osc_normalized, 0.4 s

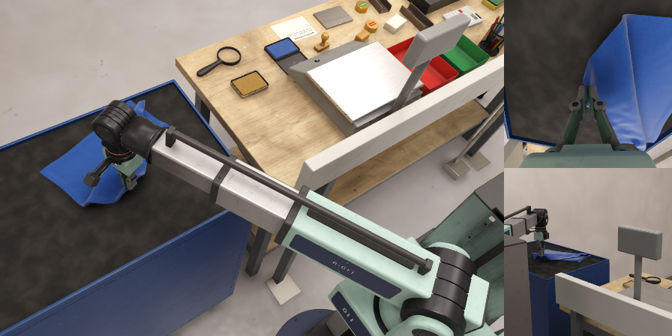R 415 -609 126, -1 2 -100, 39 -92 -2, 3. Base. Camera 580 -17 1117, -38 -40 -83, -83 54 12

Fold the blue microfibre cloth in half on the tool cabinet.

[0.100, -0.094, 0.156, 0.044, 0.022, 0.144, 0.94, 0.000, 0.000, 0.000]
